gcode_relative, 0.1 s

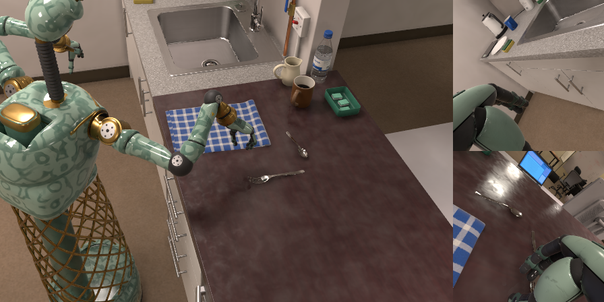R 298 -505 83, 0 0 -100, 32 -95 0, 26, tips 12 20 104, 18 59 105, 3 59 106. L 330 190 105, 0 0 -100, -94 -34 0, 81, tips 13 10 103, 18 -89 104, 3 -89 105. Camera -709 -927 1173, 63 30 -72, 48 -88 5

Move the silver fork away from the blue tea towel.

T1 G91 G1 X-0.5 Y-8.8 Z-1.7 A0.1 B-0.2 C-3.8 S26.7
